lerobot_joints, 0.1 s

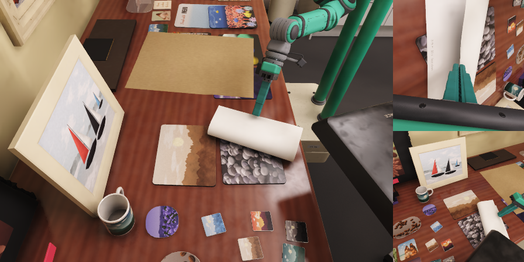R joints -5 -60 -67 141 -39 -67 65, 26 431 85, 25 54 -80, 35 72 60, 1. Camera 216 1123 799, 2 -65 -76, -100 -2 0
{"j1.pos": -4.9, "j2.pos": -59.7, "j3.pos": -67.3, "j4.pos": 140.9, "j5.pos": -38.8, "j6.pos": -66.8, "j7.pos": 64.8, "grip.pos": 1}

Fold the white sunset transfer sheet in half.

{"j1.pos": -8.6, "j2.pos": -60.5, "j3.pos": -63.7, "j4.pos": 141.3, "j5.pos": -38.7, "j6.pos": -66.1, "j7.pos": 66.5, "grip.pos": 0}
